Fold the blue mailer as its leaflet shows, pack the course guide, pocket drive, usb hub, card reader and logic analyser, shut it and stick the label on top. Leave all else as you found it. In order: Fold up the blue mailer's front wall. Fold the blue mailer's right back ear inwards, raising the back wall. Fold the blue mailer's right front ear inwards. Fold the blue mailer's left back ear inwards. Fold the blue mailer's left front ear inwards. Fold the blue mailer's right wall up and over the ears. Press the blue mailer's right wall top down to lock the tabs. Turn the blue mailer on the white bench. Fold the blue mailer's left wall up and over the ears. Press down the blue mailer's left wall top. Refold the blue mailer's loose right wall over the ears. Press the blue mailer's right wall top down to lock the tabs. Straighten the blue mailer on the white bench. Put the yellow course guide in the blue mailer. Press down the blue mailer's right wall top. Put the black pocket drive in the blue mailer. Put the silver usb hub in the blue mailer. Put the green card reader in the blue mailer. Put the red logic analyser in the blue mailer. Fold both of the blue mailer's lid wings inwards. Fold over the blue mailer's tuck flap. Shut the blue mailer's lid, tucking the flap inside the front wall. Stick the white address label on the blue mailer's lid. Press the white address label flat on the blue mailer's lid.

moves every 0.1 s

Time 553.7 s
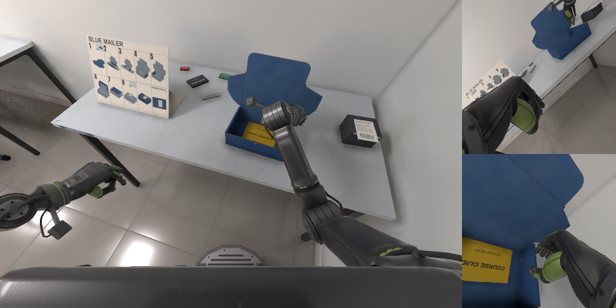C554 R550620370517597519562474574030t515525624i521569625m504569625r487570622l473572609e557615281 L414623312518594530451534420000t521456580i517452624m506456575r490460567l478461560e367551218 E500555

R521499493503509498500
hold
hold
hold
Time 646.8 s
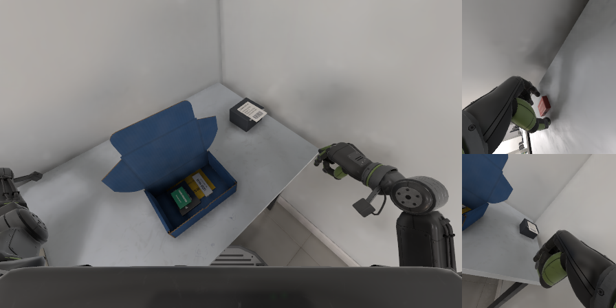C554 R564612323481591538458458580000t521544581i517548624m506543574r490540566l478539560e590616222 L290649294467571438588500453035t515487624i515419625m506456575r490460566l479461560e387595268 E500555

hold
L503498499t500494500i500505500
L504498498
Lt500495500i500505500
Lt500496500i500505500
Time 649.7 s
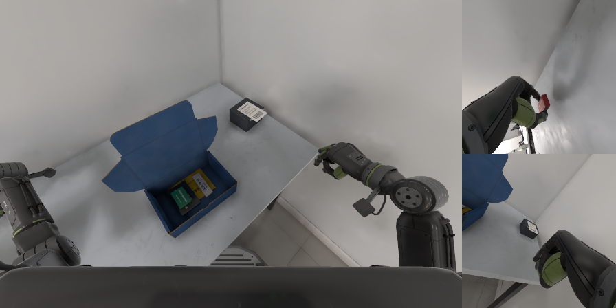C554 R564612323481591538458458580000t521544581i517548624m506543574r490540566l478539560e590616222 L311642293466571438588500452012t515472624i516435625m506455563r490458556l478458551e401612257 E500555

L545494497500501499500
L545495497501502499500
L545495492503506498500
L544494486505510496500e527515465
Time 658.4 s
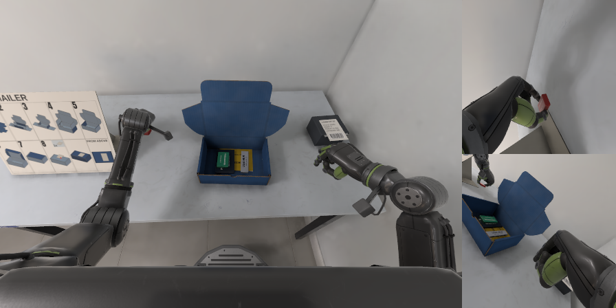C554 R564612322481591538458458581000t521544581i517548624m506543574r490540566l478539560e589616221 L407636377444583509485500401012t516472624i516435625m506455563r490457556l478458551e420613277 E500555

L526495473502516503500
L531495468502519504500
L531494469502519504500
L531494470502518504500
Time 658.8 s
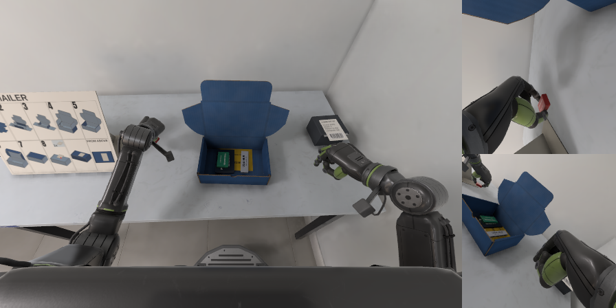C554 R564612323481591538458458580000t521544581i517548624m506543574r490540566l478539560e589616221 L420633365444579527459502409012t516472624i516435625m506455563r490457556l478458551e416618265 E500555

L532494470502519504500
L531495471502519504500
L531496471501519504500
L531493475501519503500
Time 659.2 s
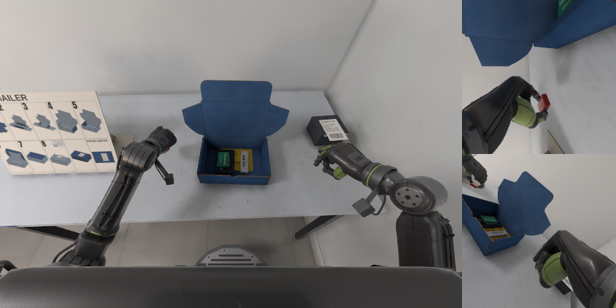C554 R564612323481591538458458580000t521544581i517548624m506543574r490540566l478539560e589616222 L434631353449574543435500424012t516472624i516435625m506455563r490457556l478458551e411619253 E500555

L532489479502519502500
L533486482502519502500
L533486483502519502500
L534486485502518501500
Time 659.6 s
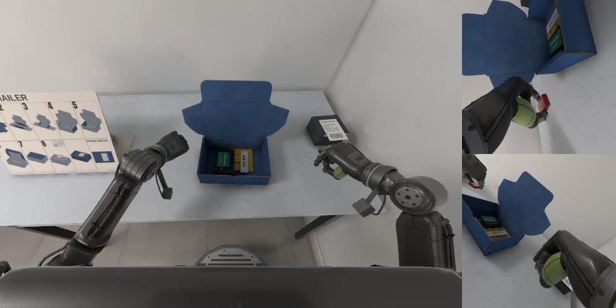C554 R564612323481591538458458580000t521544581i517548624m506543574r490540566l478539560e589616222 L449626346461571559417500445012t516472624i516435625m506455563r490457556l478458551e405617250 E500555

L536488487501517500500
L540492492501514500500
L545497497500511500500
L548499498500510500500
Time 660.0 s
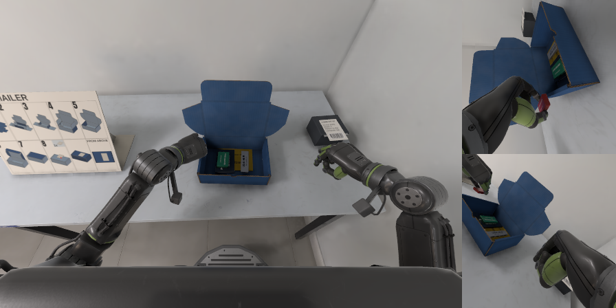C554 R564612323481591538458458580000t521544581i517548624m506543574r490540566l478539560e589616222 L467623344473571566408500462012t516472624i516435625m506455563r490457556l478458551e408617255 E500555

L547499497500509500500e528508515
L546500497500509500500
L543504498500509499500
L530516504500506500500
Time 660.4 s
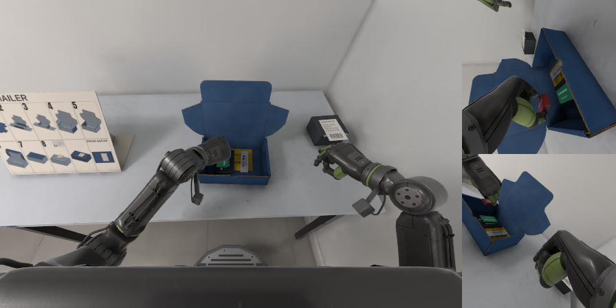C554 R563612323481591538458458580000t521544581i517548624m506543574r490540566l478539560e589616222 L486625343482570569403500474012t516472624i516435625m506455563r490457556l478458551e419620261 E500555

L516526509
L508530510
L505528508500500499500
L502522503
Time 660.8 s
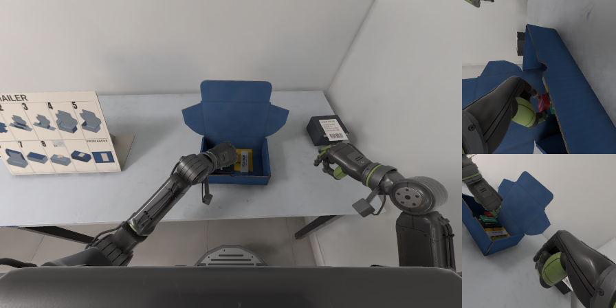C554 R563612323481591538458458581000t521544581i517548624m506543574r490540566l478539560e589616221 L490637347482571568403500475012t516472624i516435625m506455563r490457556l478458551e423621261 E500555

L500516500
L499511499
L499507500
L499503500t501481494
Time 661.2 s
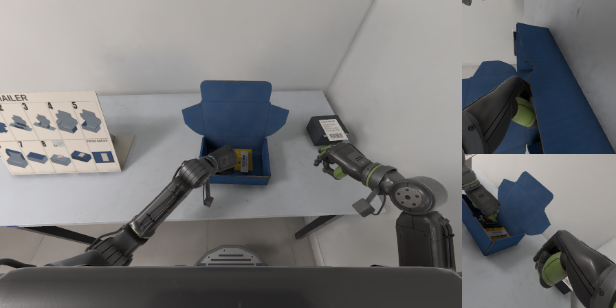C554 R563612323481591538458458580000t521544581i517548624m506543574r490540566l478539560e589616222 L490642347482571569403500475012t516472624i516435625m506455563r490457556l478458551e423622259 E500555

hold
hold
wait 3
L499498499
hold
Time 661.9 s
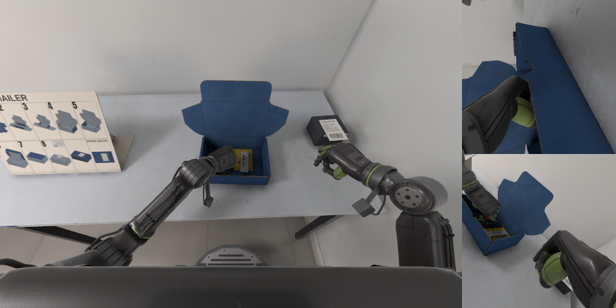C554 R563612323481591538458458580000t521544581i517548624m506543574r490540566l478539560e589616222 L490642347482571569403500475012t516472624i516435625m506455563r490457556l478458551e423622259 E500555

L498499499
hold
L499499499
Lt501486496i502515495
Lt500495499i500505499
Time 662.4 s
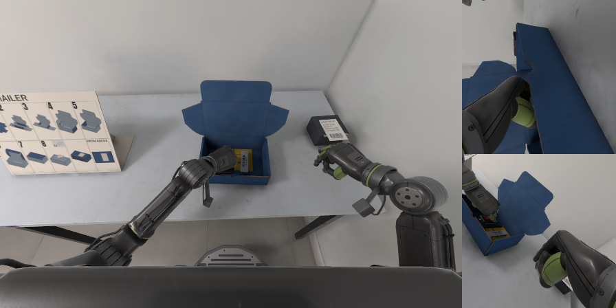C554 R563612323481591538458458580000t521544581i517548624m506543574r490540566l478539560e589616222 L490642347482571569403500475012t516472624i516435625m506455563r490457556l478458551e423622259 E500555

Lt500501500i500499500
Lt500503500i500497500
Lt500505500i500495500
Lt500509500i500491500m500501505r500500503l500500503
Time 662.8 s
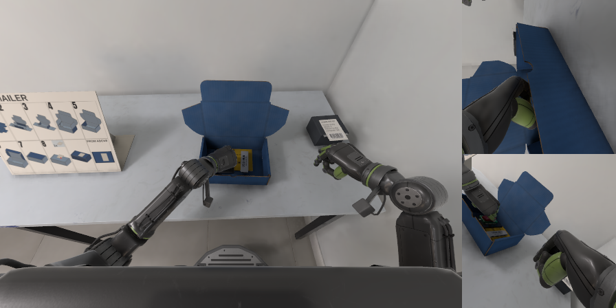C554 R563612323481591538458458580000t521544581i517548624m506543574r490540566l478539560e589616222 L490642347482571569403500475017t516476624i515431625m506455563r490457556l478458551e423622259 E500555

Lt500507500i500493500m500500506r500501503l500501503
Lt500504500m500500506r500502507l501502506
Lm500500505r500501503l500501503
Lm500501505r500500502l500500503
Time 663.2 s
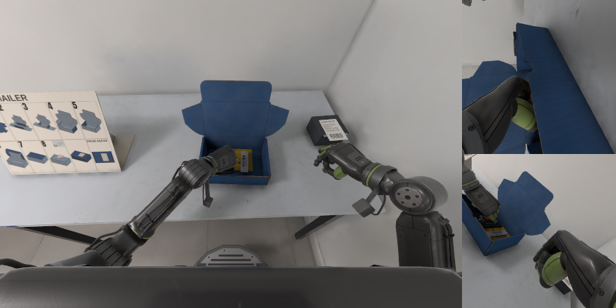C554 R563612323481591538458458580000t521544581i517548624m506543574r490540566l478539560e589616222 L490642347482571569403500475027t515482624i515424626m506455570r490459562l478460556e423622259 E500555

Lr500500502l500500502
hold
L499498499m500500501r500500502
L498489498r500500502l501500501
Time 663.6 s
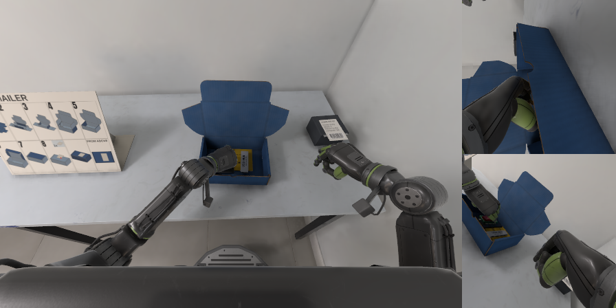C554 R563612323481591538458458580000t521544581i517548624m506543574r490540566l478539560e589616222 L490641347482571569403500475027t515482624i515424626m506456574r490459564l478460558e423622259 E500555

L496479496
L494470491
L492467486r500501501l500501501e496499500
L494477489
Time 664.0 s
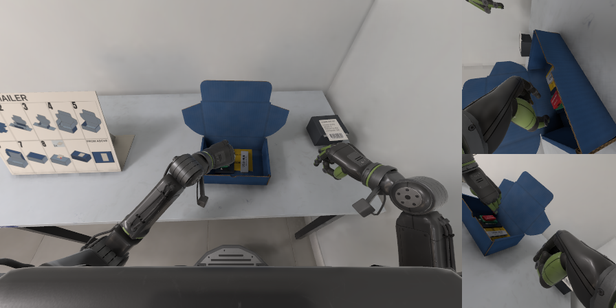C554 R563612323481591538458458580000t521544581i517548624m506543574r490540566l478539560e589616221 L488629343483570569403501475027t515482624i515424626m506456574r490460566l479461560e421621260 E500555

hold
hold
hold
hold
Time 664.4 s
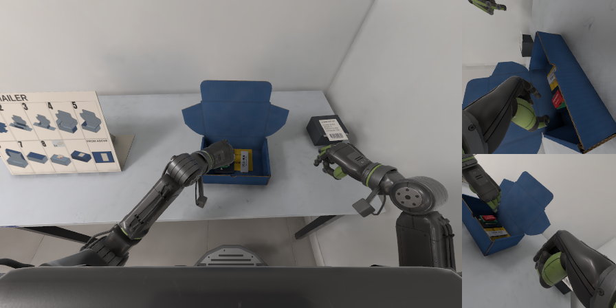C554 R563612323481591538458458580000t521544581i517548624m506543574r490540566l478539560e589616221 L487629343482571569403500475027t515482624i515424626m506456574r490460566l479461560e421621260 E500555

R499498503497500503500 L492493496494496498500
R500498506495499505500 L485487493488492495500
R500498508494499506500 L483484492485491494500
R500498508493500507500 L482484492485491494500
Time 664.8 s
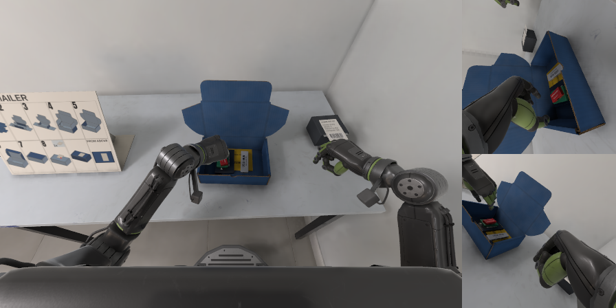C554 R563612325474591531461461583000t521544581i517548624m506543574r490540566l478539560e592616226 L482624339481582554406501465027t516482624i515424626m506456574r490460566l479461560e421621262 E500555

R500497508493500507500 L482485492485490494500
R499497508494499506500 L482487493485490494500
R499498508494499506500 L481490497485491493500
R500498508493499506500 L479493501486492491500
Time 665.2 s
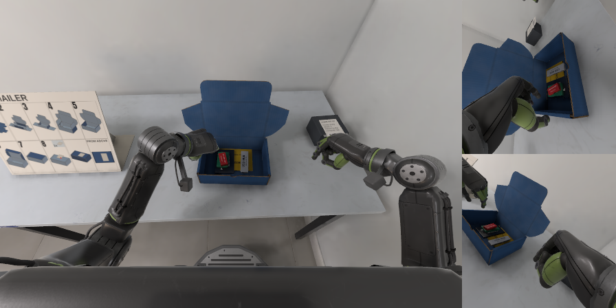C554 R563611328464591521464466587000t521544581i517548624m506543574r490540566l478539560e594615233 L474620337484593532412502452027t516482624i515424626m506456574r490460566l479461560e422619266 E500555

R499498507493499506500 L478495504487492490500
R499497507494500506500 L478496505487491490500
R500497507494500507500 L479496504487491490500e502498506
R500497507494499507500 L479496504487491490500
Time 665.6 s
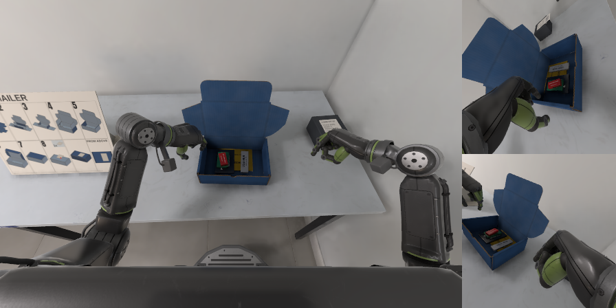C554 R563611331455589512466471589000t521544581i517548624m506543574r490540566l478539560e597614240 L466619338496599512420504440027t516482624i515424626m506456574r490460566l479461560e421618268 E500555

R500498506493499506500 L479496504487492491500
R499497507493500506500 L478496505487492491500
R499497507494500507500 L478497504487491490500
R499497507494499507500 L479497504487491490500e491495505
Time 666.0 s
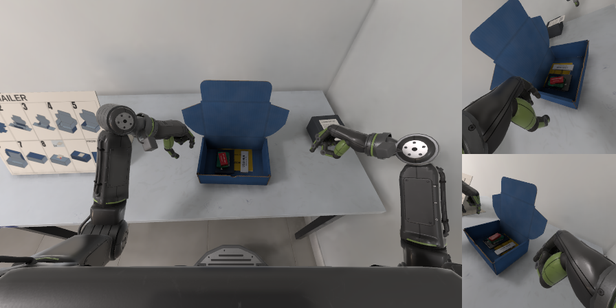C554 R563610334447584503468476592000t521544581i517548624m506543574r490540566l478539560e598613246 L457617339511599493429503430027t516482624i515424626m506456574r490460566l479461560e420617271 E500555

R500498507494499506500 L480497503488492490500e484492504
R500498508494500506500 L480495503489492489500e480491502
R499498507493500506500 L483493504490491487500e482493500
R499498507493499506500 L485492504492491486500
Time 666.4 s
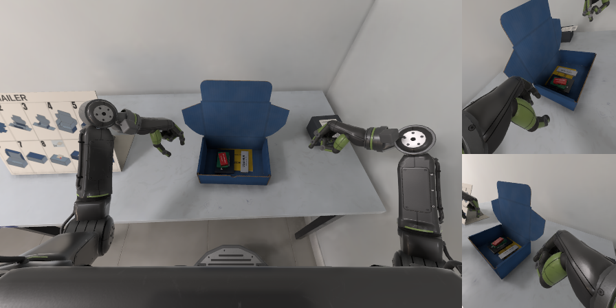C554 R562609337439579494469483593000t521544581i517548624m506543574r490540566l478539560e598611251 L451615341530593479438502421027t516482624i515424626m506456574r490460566l479461560e413613272 E500555

R500498507494499506500 L486492505492492486500
R500498506494500507500 L487493505492492486500
R500498506494500507500 L487493505492491485500
R500498507494499506500 L486493504492491485500
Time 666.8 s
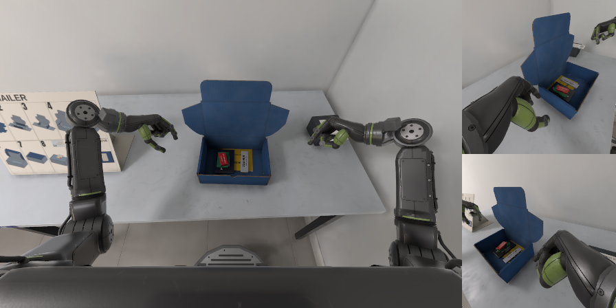C554 R562609340432572486469489594000t521544581i517548624m506543574r490540566l478539560e598610256 L446612343552581474450505414027t516482624i515424626m506456574r490460566l479461560e413613272 E500555

R500498507493499506500 L486493504493492486500
R500498507493500506500 L487493504493492486500
R500499507494500506500 L487494504492492486500
R499499506494499506500 L487494503493492486500
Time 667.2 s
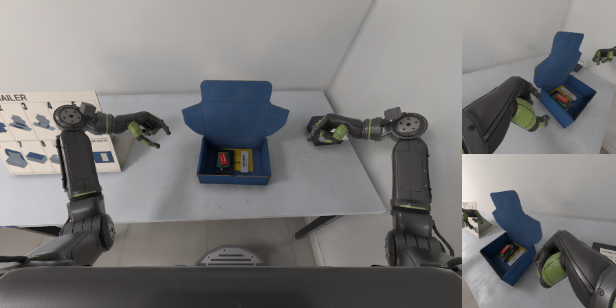C554 R562608343426565480469495595000t521544581i517548624m506543574r490540566l478539560e598609262 L442609345569568473460504408027t516482624i515424626m506456574r490460566l479461560e413613272 E500555

R499499504496499504500 L492496502496495491500
hold
hold
hold
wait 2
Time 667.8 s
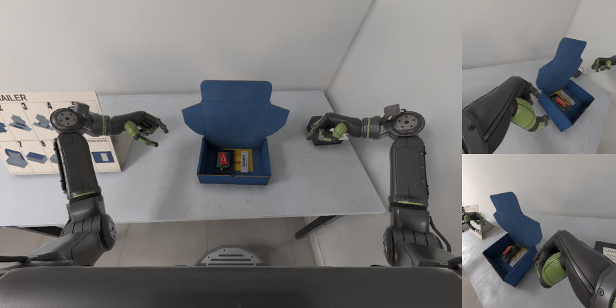C554 R562608344424561477469497595000t521544581i517548624m506543574r490540566l478539560e597608264 L440608345575561474464504407027t516482624i515424626m506456574r490460566l479461560e414614272 E500555

R500499498 L500499499
hold
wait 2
Lt504497500i500496500m500500501
Lt529483498i500481499m499501515r500500505l500500501
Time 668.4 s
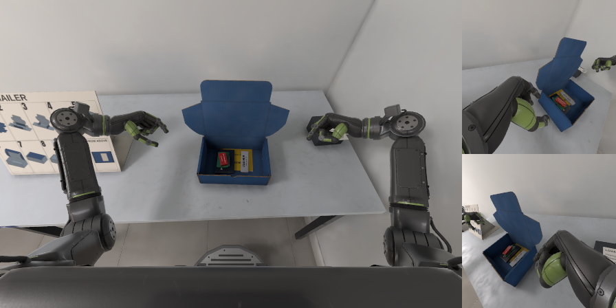C554 R562608344424561477469497595000t521544581i517548624m506543574r490540566l478539560e597608264 L440608345575561474464504407027t516482624i515423626m506456574r490460566l479461560e414614272 E500555

Lt548462486i505453488m498471545r498490535l500500514
Lt546444469i507445477m498418543r494448553l492477540
Lt518437457i509461478m499399512r493405529l483434535
Lt491449463i507482486m500427484r494414498l480422508
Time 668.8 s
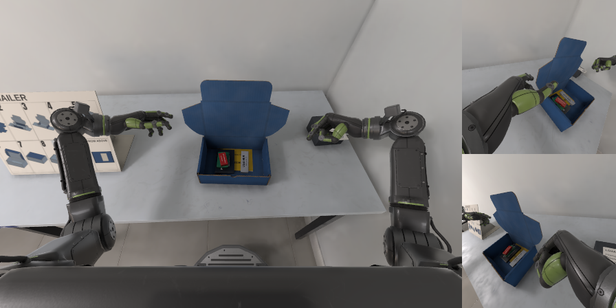C554 R562608344424561477469497595000t521544581i517548624m506543574r490540566l478539560e597608264 L440608345575561474464504407035t571436603i521371610m504401627r485430617l476451593e414614272 E500555

Lt485473480i504491491m501472483r499453482l487445486
Lt488490495m500490491r500487490l498477485
Lt494497499i501496496m500493493r500492492l501493493
Rt502502501i499505502m500500501 Ll501497497
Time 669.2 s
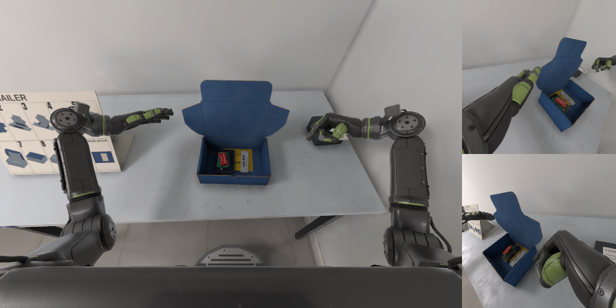C554 R562608344424561477469497595000t521544581i517548624m506543574r490540566l478539560e597608264 L440608345575561474464504407029t557397575i526357597m504348604r482360602l460379587e414614272 E500555

Rt514514507i498531505m500499515r500499506l500500501 Ll500498498
Rt526529508i500563496m498529545r499506531l499499513
Rt530539501i508580475m497582543r495547552l492521540
Rt522541489i509562468m499601511r493598527l483564536
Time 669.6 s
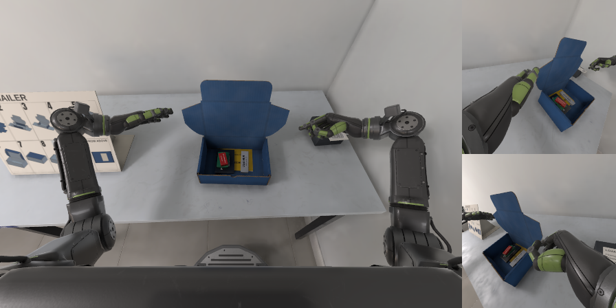C554 R562608344424561477469497595007t547571591i518610622m504576623r488550603l477540580e597608264 L440608345575561474464504407030t555396574i527356596m504346602r482356598l460377585e414614272 E500555

Rt510533482i509535473m501573484r495589501l479581507
Rt502518486i505511488r498549482l489556488
Rt496508494i503503496m500510491r500512491l499520488
Rt496502500i501501499m500506494r499508492l502507493
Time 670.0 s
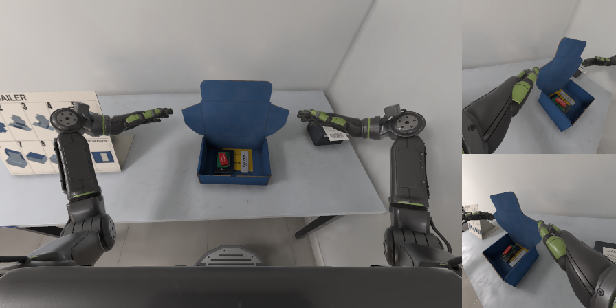C554 R562608344424561477469497595028t558603573i527643598m504649607r483638604l459618590e597608264 L440608345575561474464504407030t555396574i527356596m504346602r482356598l460377585e414614272 E500555

Rt497501502i500501499l501505495
Rt498500501
Rm500501499
Rt500500499
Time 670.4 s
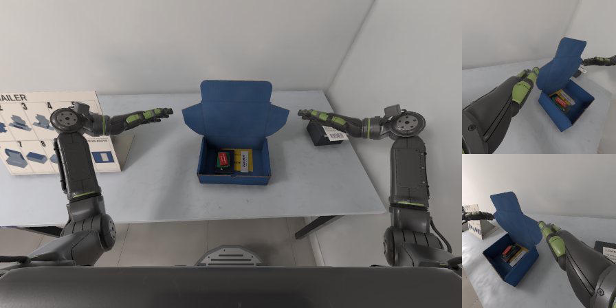C554 R562608344424561477469497595030t556604575i527643597m504653602r482644598l460623585e597608264 L440608345575561474464504407030t555396574i527356596m504346602r482356598l460377585e414614272 E500555

hold
R497499499499502502500t499501500 L502499499499498498500
R491499500498506507500t501500500 L508499500497494494500
R487499501497509510500t501500500 L513498500495491491500
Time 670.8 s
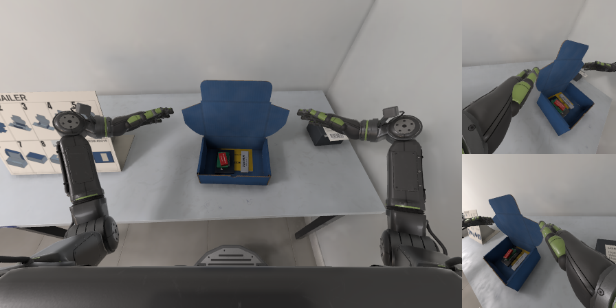C554 R559608344419556480474497597030t556604574i527644597m504654602r482644598l460623585e596610262 L443608346580556477470503405030t555396574i527356596m504346602r482356598l460377585e415615270 E500555

R485498502496510511500t500499500 L515498501495491489500
R485497502495510511500t499500500 L515498501495491489500
R485498502495509511500 L514498502495490489500
R483498505496508510500 L516498504495491490500e512507490
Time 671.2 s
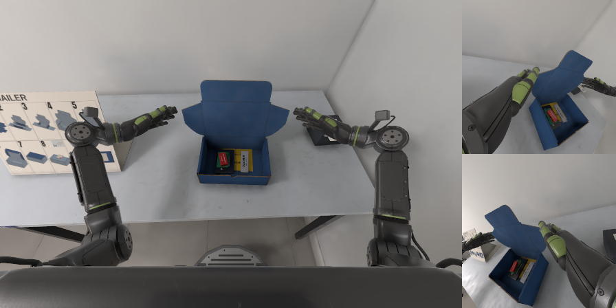C554 R553607346409541489488501599030t555604574i527644597m504654602r482644598l460623585e589615258 L449606347590541485484499401030t555396574i527356596m504346602r482356598l460377585e423619267 E500555

R480499509495507510500 L521499508495493491500e506504492
R475499514494506509500 L525500512494495491500e502502497
R472501518493504509500 L527502516493496491500e499499501
R476501515494502507500 L523502514494497493500e497498503
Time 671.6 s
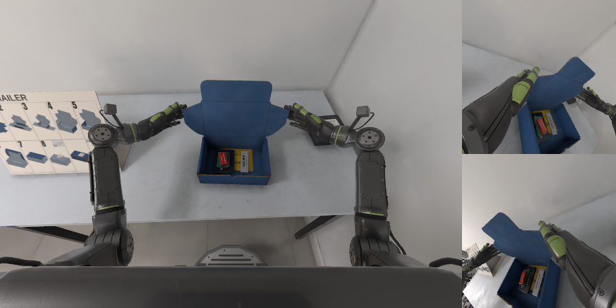C554 R542607353404527492495509599030t555604574i527644597m504654602r482644598l460623585e582618261 L460607353595528488490492401030t555396574i527356596m504346602r482356598l460377585e424620265 E500555

R487500507 L512500507
L503499500499499499500
L500498498
R501499498500501500500
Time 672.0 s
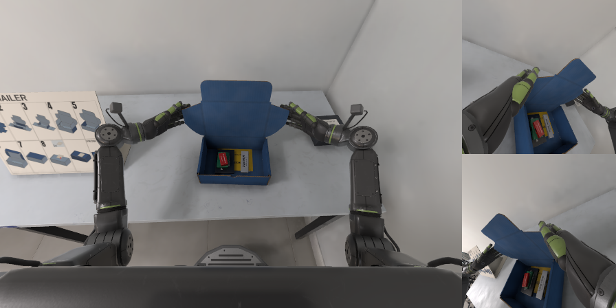C554 R540607354404526493495511599030t555604574i527644597m504654602r482644598l460623585e580619262 L462606354596525489491490401030t555396574i527356596m504346602r482356598l460377585e424620265 E500555

hold
hold
hold
R499499494 L500500494
